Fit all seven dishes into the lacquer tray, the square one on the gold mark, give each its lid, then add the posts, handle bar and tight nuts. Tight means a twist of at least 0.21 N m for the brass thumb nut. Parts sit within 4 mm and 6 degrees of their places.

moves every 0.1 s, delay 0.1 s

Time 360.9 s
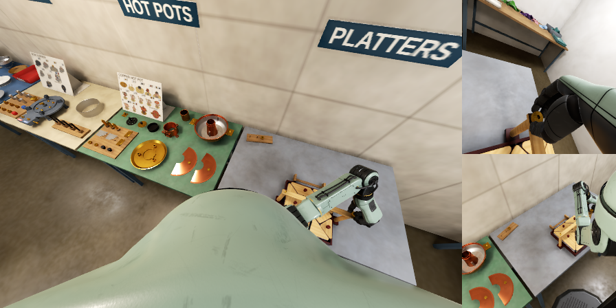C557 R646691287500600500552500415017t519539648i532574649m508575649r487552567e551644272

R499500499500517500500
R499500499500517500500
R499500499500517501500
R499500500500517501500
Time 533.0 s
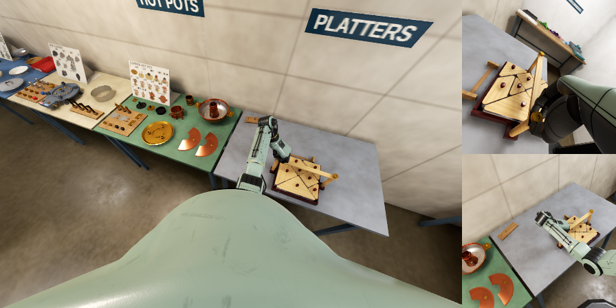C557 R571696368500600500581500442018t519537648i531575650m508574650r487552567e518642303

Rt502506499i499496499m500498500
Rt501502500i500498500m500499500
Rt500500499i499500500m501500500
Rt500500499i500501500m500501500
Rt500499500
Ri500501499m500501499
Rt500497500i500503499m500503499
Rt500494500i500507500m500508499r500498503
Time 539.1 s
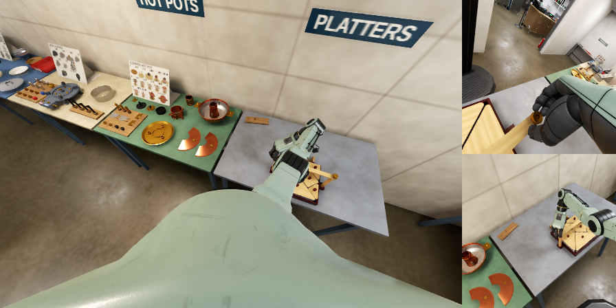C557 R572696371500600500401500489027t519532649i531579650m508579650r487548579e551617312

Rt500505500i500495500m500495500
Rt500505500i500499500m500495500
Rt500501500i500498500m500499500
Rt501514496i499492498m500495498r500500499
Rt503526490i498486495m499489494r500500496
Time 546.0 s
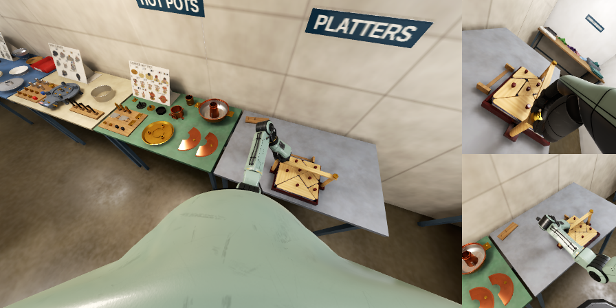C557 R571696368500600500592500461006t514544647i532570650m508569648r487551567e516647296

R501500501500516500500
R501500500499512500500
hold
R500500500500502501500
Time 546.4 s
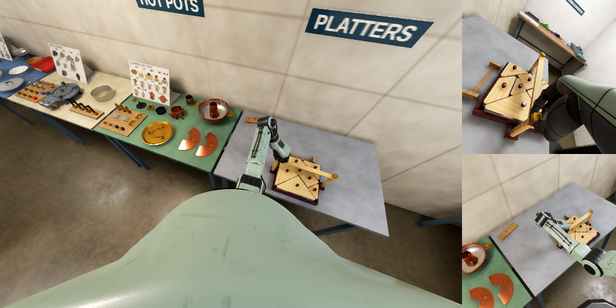C557 R571696368500600500582499442006t512545646i532570650m507569648r487551567e518643302

hold
hold
Rt511528489i496484494m501487494
Rt510521493i497487495m501490496
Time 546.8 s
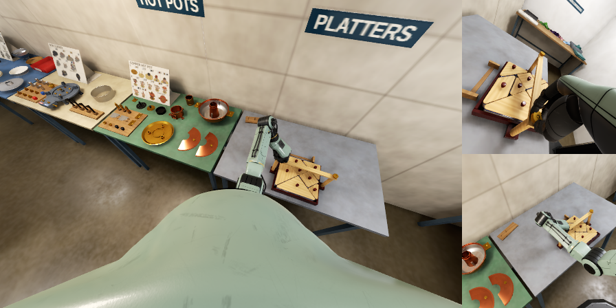C557 R570696369500600500581500442005t512545646i532571650m506568648r487551567e518642303

R501500500t509515496i497490497m501493498
Rt508511497i497491497m500494498
Rt507509498i497493498m500496499
Rt507508498i497494498m500497499
Rt505506499i498496499m500498499
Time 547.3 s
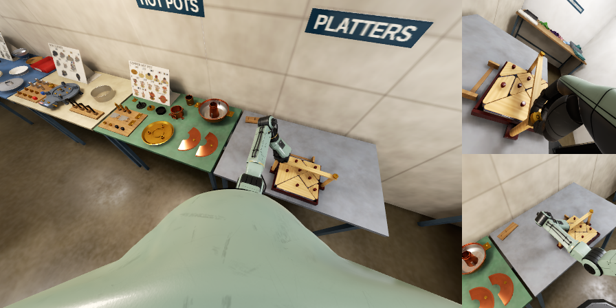C557 R570696368500600500581500442008t513543647i532571650m507569649r487551567e518642303

Rt502502500i500498500m500499500
Rt500501500i501499500m500500499
Rt500500499i500500499m500501500
Rt501503499i498497498m501500499r500499502
R501502503
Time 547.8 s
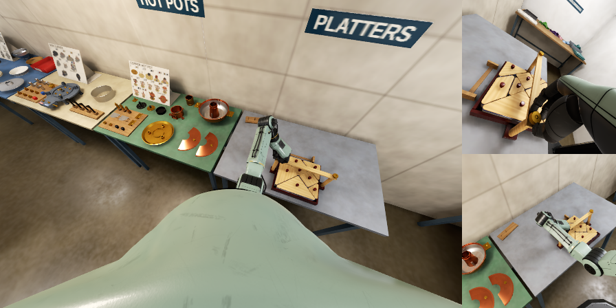C557 R571696368500600500581500441018t512537648i534576651m507572650r487551567e518642303

Rt502501499i499500499m501502500
Rt505496500i498503499m501506500r500499505
Rt506493500i499507498m501510500r500499507
Rt506493501i498507499r500499507
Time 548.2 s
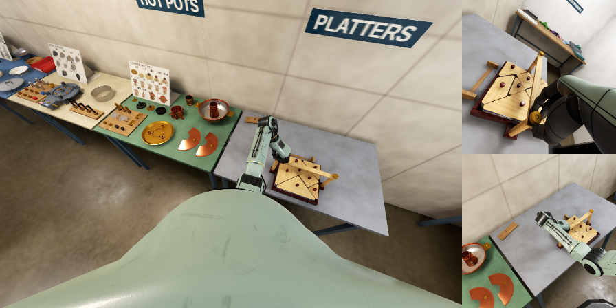C557 R571696368500600500581500442023t515536648i532578650m508576649r487550572e518642303

Ri499504500r500499505
Ri499500501m500501501r500499503
Rt501499500r500500502
hold
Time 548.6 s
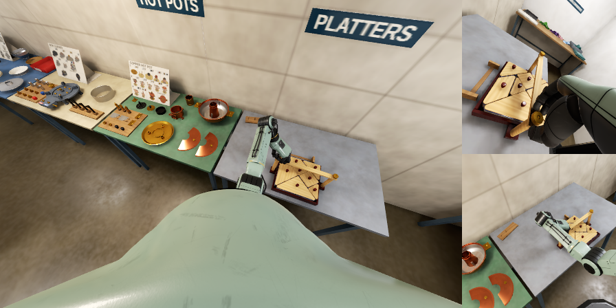C557 R571696368500600500581500442034t519530649i531583650m508583650r487548578e518642303

Rr500500501
hold
hold
R500500500500496500500
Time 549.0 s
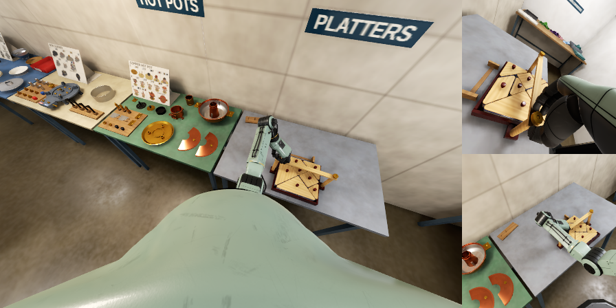C557 R570696368500600500581500442034t519530649i531583650m508582650r487548579e518642303

R501501500500491500500
R501501500500486500500
R501501500500481500500
R500501500500473500500
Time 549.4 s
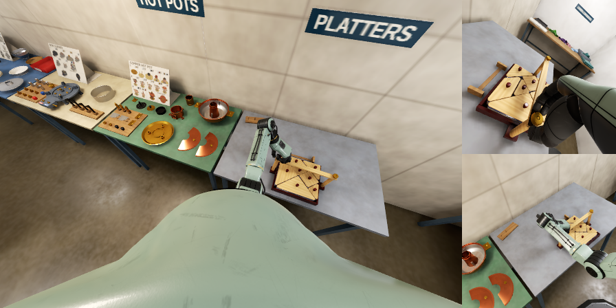C557 R571696368500600500588500452034t519530649i531583650m508582650r487548580e517645299

R500502500500467500500
R499501499500465500500
R499501500501465500500
R500501500501465500500
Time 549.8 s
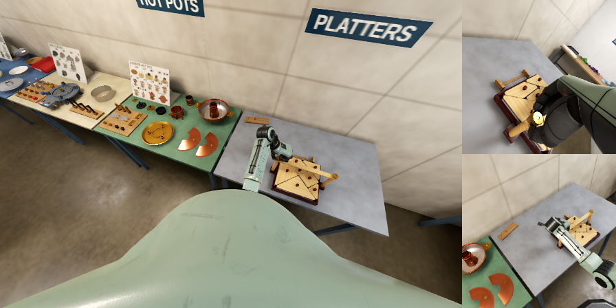C557 R572696368500600499600500503034t519529649i531583650m508582650r487548580e514652287

R500501500501465500500m500501500
R500501500501465500500
R500501500501466500500
R500501500501467501500
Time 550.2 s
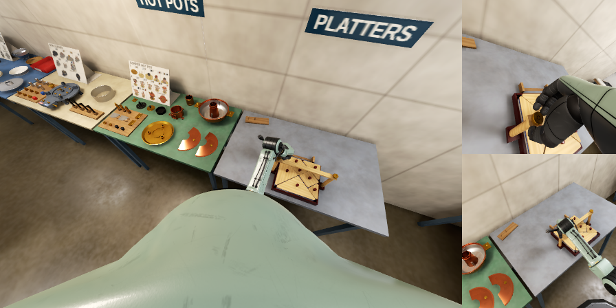C557 R572697368501600499585500553034t519529649i531583650m508582650r487548580e513656275

R500501500500467501500
R501501500500468500500
R501500501501469500500
R500499501501468501500
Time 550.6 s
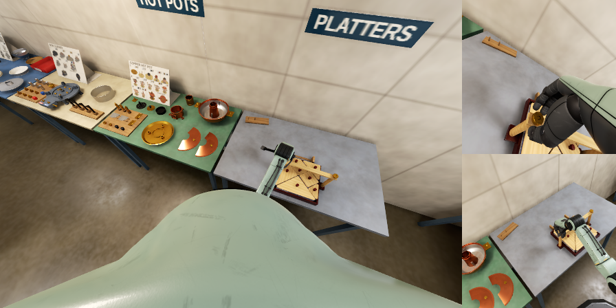C557 R573697369501600499549500587034t519529649i531583650m508583650r487548580e515657270

R501499500501468501500
R501499499500470501500
R501500500500474501500
R501499500500480501500
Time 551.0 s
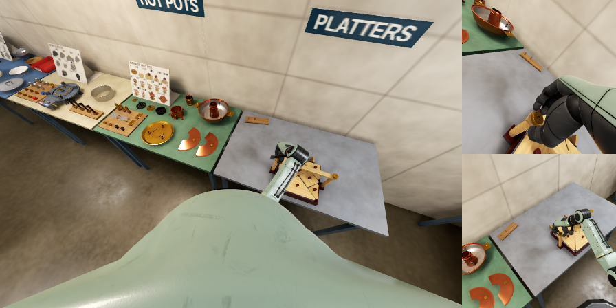C557 R573697369501600500505500600034t519529649i531583650m508583650r487548580e521656273

R501500499500486501500
R500500498500491501500
R500499498500496500500
R500499499500499500500
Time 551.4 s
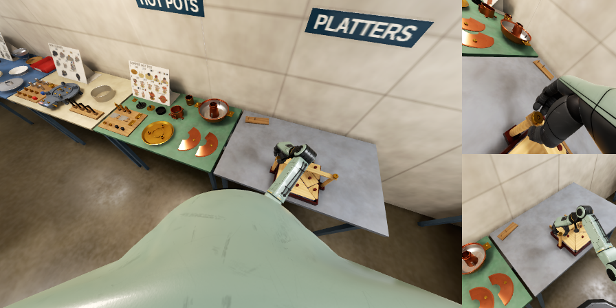C557 R574697369501600500486500599034t519529649i531583650m508583650r487548580e525654275

R500500500
hold
Rt500503500i500497500m500497500
Rt500505500i500495500m500495500
Ri500495500m500495500
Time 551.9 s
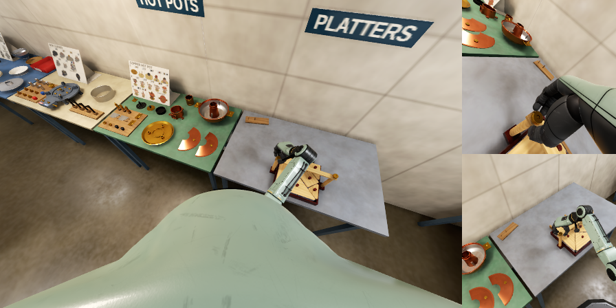C557 R574697369500600500485500599031t519531649i531581650m508581650r487548580e526654275

Rt500504500i500495500m500495500
Rt500504500i500495500m500495500
Rt500504500i500499500m500495500
Rt500504500m500495500
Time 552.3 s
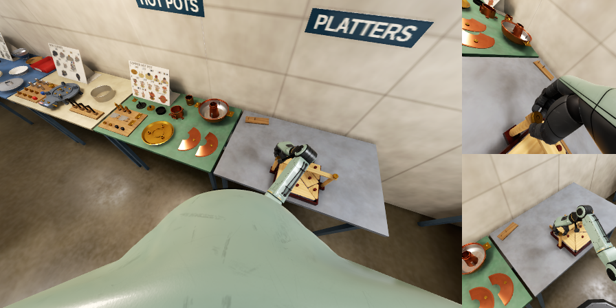C557 R574696369501600500485500599021t519536649i531576650m508575650r487548580e526654275

Rt500505500m500499500
Rt500505500
Rt500505500
Rt500501500i500499500m500499500
Rt501512496i499493498m500493497r500500499
Rt503524491i498487496m500487495r500500497
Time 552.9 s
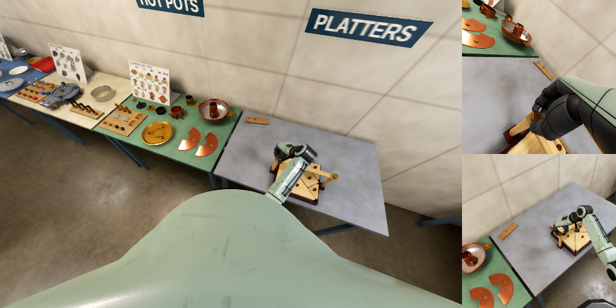C557 R574696369501600500485500599016t519540649i531577650m508574650r487548580e526654275

Rt504535485i497482494m499482492r500500496
Rt504534485
Rr500500497
Rr500500497
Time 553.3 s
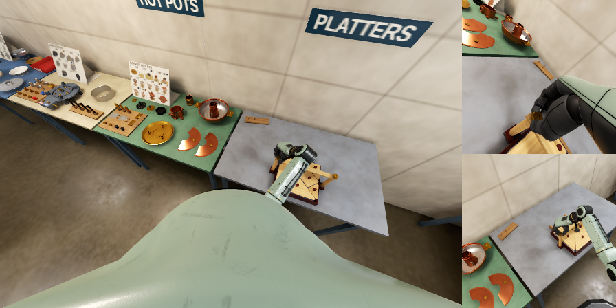C557 R574697369501600500485500599009t520543648i531572649m507570649r487548576e526654275

R499500502500501500500i497484494r500500497
R498501502500505500500t504533485r500501497
R498501502500510500500t504532486r500501497
R497501502500514500500
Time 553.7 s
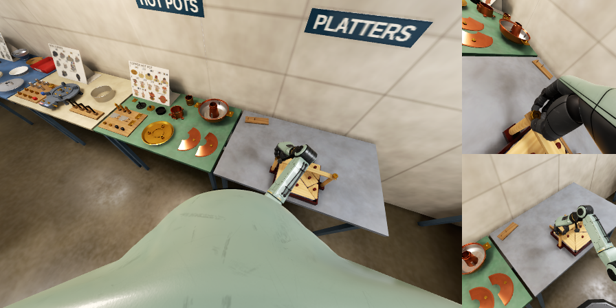C557 R574696369500600500489500599006t520545647i532576650m506563647r487549572e525654275

R496501503500517500500t504531486i495478493r500501497
R496501503500518500500m501496498
R497502503500517500500t506531486m501502502r500501498
R497502503499514500500r500502499
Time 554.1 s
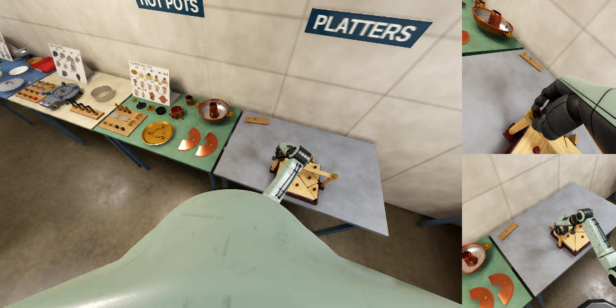C557 R574696368500600500513500599000t518547647i532577651m507556642r487550569e521656272

R496502503499509500500
R496502503500504500500
hold
Ri496478492m500502502
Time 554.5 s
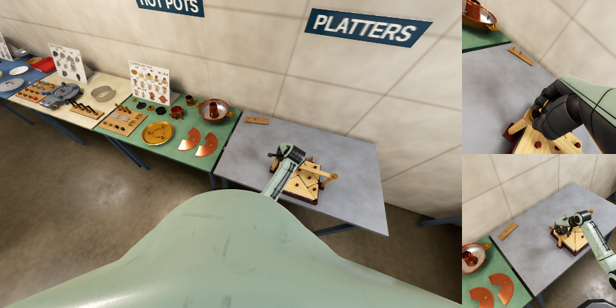C557 R574696368500600500526500596001t517547647i532577651m507557643r487552568e518657271

hold
Rt507526489i497481494m500505504
Rt507519493i497485495m501508505r499500499
Rt507514495i497487496m501511506
Rt506511497i497489497m501512507
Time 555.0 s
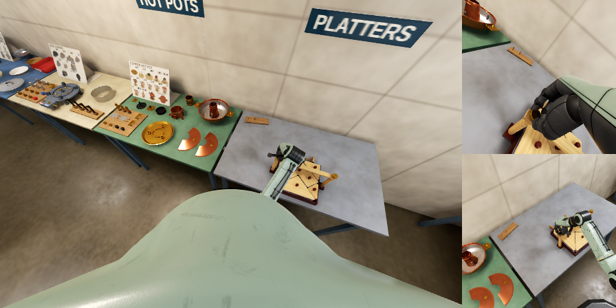C557 R574696368501600500527499596001t518547647i532577651m507557643r486552567e518657271

Rt506509497i497490497m501513507
Rt506508498
Rt505507498i498491497
Rt503504499i499494498m501508504
Rt500501500i500499500m500501501
Rt500500499i500501500m500501500
Rt500500499
Rt501500500i500501500m500503501
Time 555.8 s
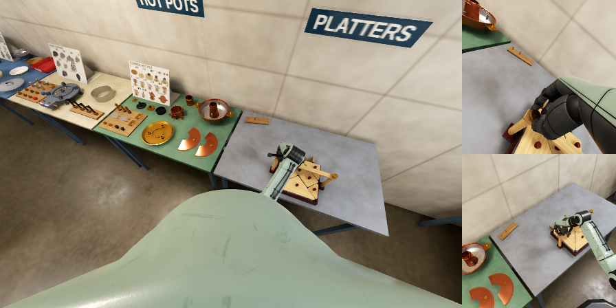C557 R574696368501600500527499596004t517544648i532578651m507556643r486552567e518657271

Rt501500500i500502500m500504502
Rt501497500i500504500m500508502
Rt502491500i499505499m501519505r500498505
Rt502485500i499506499m501526507r501496508
Ri499505499m502536509r501498509
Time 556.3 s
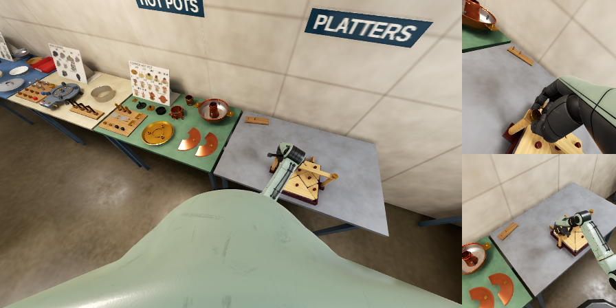C557 R574696368500600500527500596011t518540648i532582651m507557641r486551568e518657271

Rt500494501i500502500m503535509r500499507
Ri500499500m503533507r500500505
Ri500498500m500500501
Ri500498500m499489500
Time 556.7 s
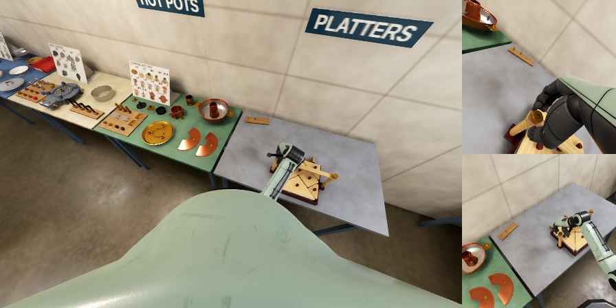C557 R573697368500600500527500596044t519528649i531586650m509596650r486549578e518657270

Rm499486499r500500501
R501499499
hold
Rt500503500i500497500m500498500
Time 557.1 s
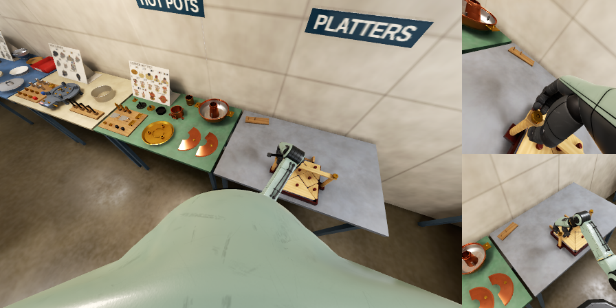C557 R573696369500600500527500596037t519529649i531584650m508584650r486549580e518657271

R499500501t500505500i500495500m500496500
R499500501t500505500i500495500m500496500
R499500501t500505500i500495500m500495500
Rt500505500i500495500m500496500
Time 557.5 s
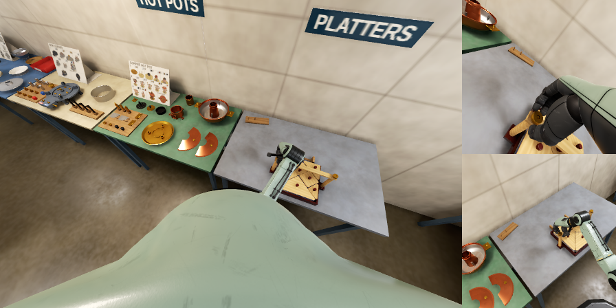C557 R573697368500600500527500596030t519532649i531580650m508581650r486549580e518657271

Rt500505500i500495500m500495500
Rt500500499i500499500m500495500
Rt500503499i499498499m499500500
Rt501507498i499497499m500499499r500500498
Rt501507499r500500496
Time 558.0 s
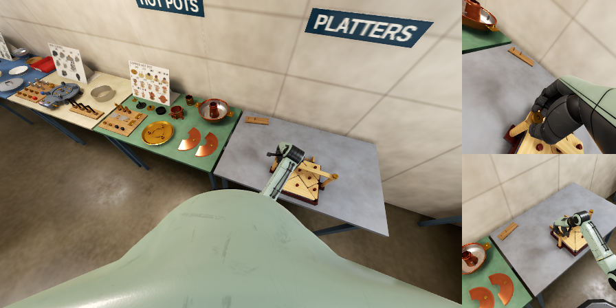C557 R573697369500600500527500596022t519535649i531576650m508576650r486549580e518657271

hold
Rr500500496
Rr500500497
Rt501508498i499495499m499497499r500501497
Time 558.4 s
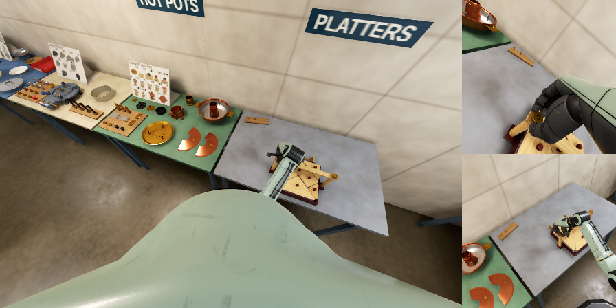C557 R573697369500600500527500596021t519536649i531576650m508577650r487549575e518657271

Rt501513497i499493498m499495498r500501497
Rt501515496i499492498m499493498r500501497
Rt501516496i499491498r500501497
Rm500493497r500501497
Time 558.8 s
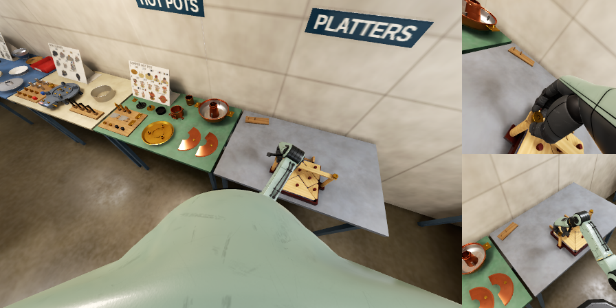C557 R573697369500600500527500596020t519537649i531576650m508576649r486550571e518657271

Rt502516495i499491497
Rr500501498
Rt502517495
hold
hold
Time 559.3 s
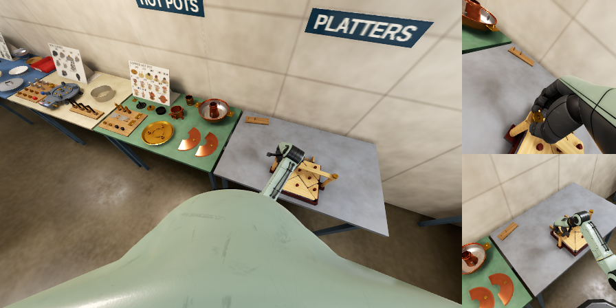C557 R573697369500600500527500596019t519538649i531575650m508576649r486551568e518657271

Rt502521494i498489497m500492497
Rt503525492i497487496m500490496
Rt503525491m500489496
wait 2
R500500500500502500500
R500499500500505500500
R500499500500508500500
R500500500500510500500
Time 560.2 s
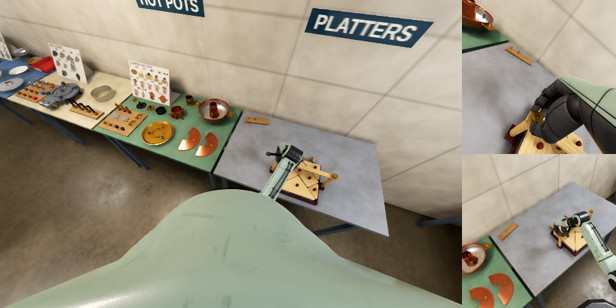C557 R573697369500600500532500595019t519538648i531575650m508576650r486551568e518657270

R500500500500511500500
R500500501500510500500t502521493i498489496
R501500501500508499500
R501500501500506499500
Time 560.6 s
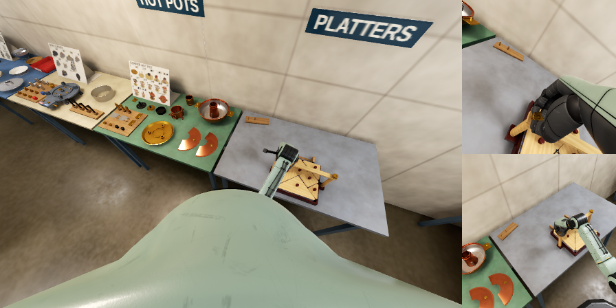C557 R573697369500600500544500590010t520542647i530571649m508572648r486551568e516657270

hold
R501500501500501500500
hold
hold
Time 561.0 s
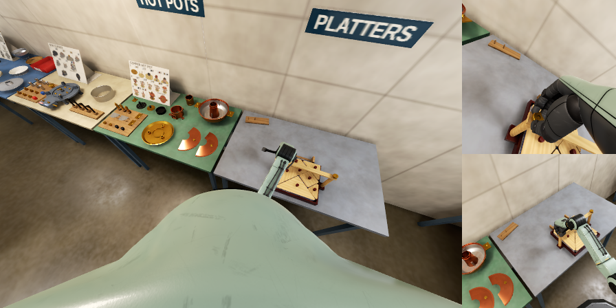C557 R573697369500600500550500587010t519542648i530571649m508572648r486551568e515658270

R501500501500502500500
R501500501500504500500
R501500501500506500500
R501500501500507500500
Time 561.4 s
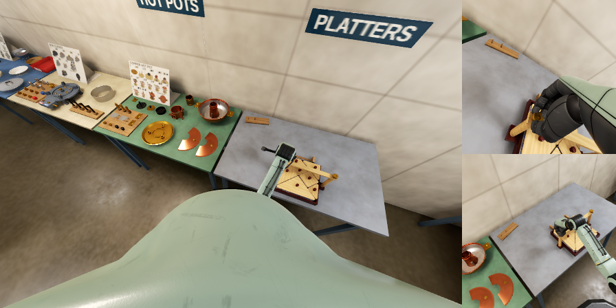C557 R573697369500600500553500585010t518542647i530570649m508572648r486551568e515658270

R501500500500507500500
R501500500500505500500
Ri499491497m499491496
hold
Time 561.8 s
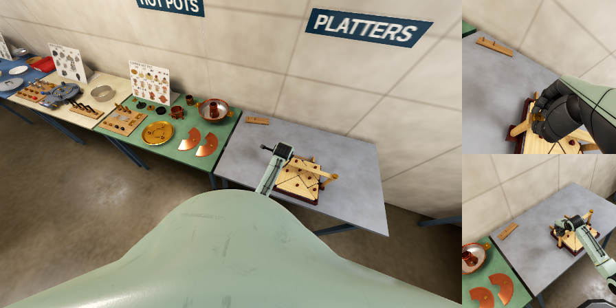C557 R573697368500600500560500580010t516542647i530570649m508573649r486551568e515658270

hold
R501500500500502500500
R501500500500505500500
R501500500500507500500t507520493i498492497
R501500500500508500500
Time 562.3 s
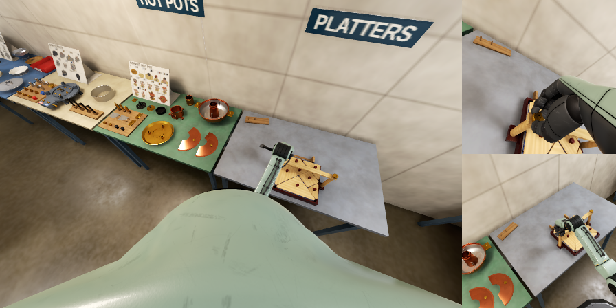C557 R572697368500600500563500578010t516542647i531569649m508573648r486551568e514658270

R501500500500508500500
R502500500500508499500
R501500500499507499500
R501500501499505500500
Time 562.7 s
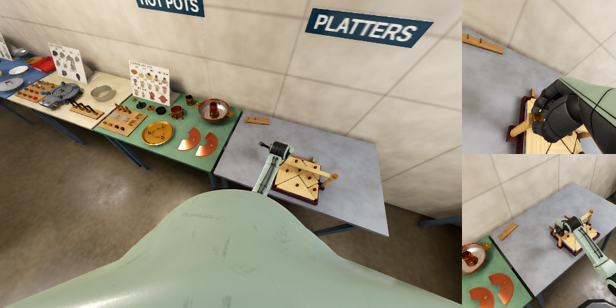C557 R572697368500600500571500570010t516542647i531569649m508573648r486551568e513658271

R502500501500503500500t509520493m500490496
hold
R501500500500501500500t511521493
hold
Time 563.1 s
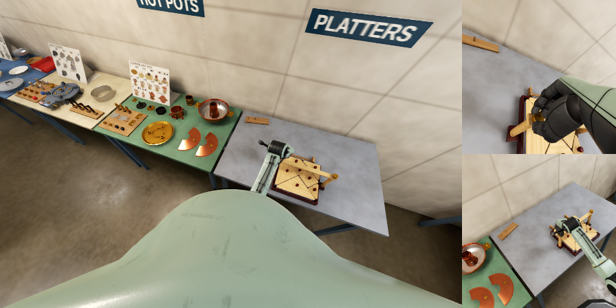C557 R572697368500600500574500567009t515542647i531569648m508573649r486551568e513657272

Rt511525491i498491497m499487495
Rt512529488i497489496m499486493
Rt512530487i497488495m499485493
R501500500500502500500
R501500500500504500500
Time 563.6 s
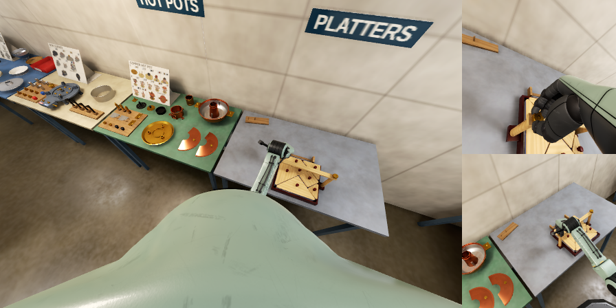C557 R572697368500600500574500567009t516543647i531569649m508573648r486551568e513657272

R502501500500506500500
R502501500500508500500
R502500500500508500500
R502500501500508500500t513530487m498485493
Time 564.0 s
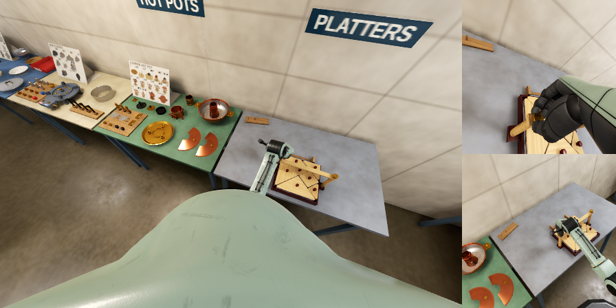C557 R572697368500600500579500561009t516543647i531569649m509573648r486551568e513657272

R502500501500507500500
R501500500500505500500
R501500500500503500500
hold
